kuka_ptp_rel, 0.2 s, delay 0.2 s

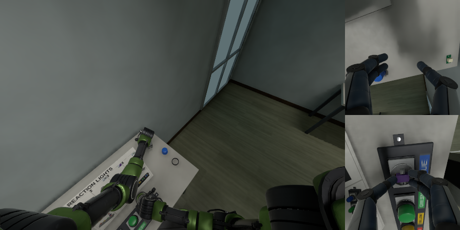R joints -72 -3 82 -22 -46 -142, 227 150 53, -4 -3 -100, -70 -72 4, 22, tips 0 -19 144, 12 20 146, -12 19 146. L joints -10 20 60 -29 -49 -132, 632 161 101, 0 0 -100, 91 41 0, 62, tips 0 40 145, 12 -39 147, -12 -39 147. Torso joints 841. Base. Camera 111 -4 1025, 66 -4 -75, -6 -100 0

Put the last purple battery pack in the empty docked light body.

R: PTP_REL {A1 -0.10, A2 0.11, A3 -0.32, A4 -0.15, A5 0.16, A6 0.23}
R: GRIP(7.1)
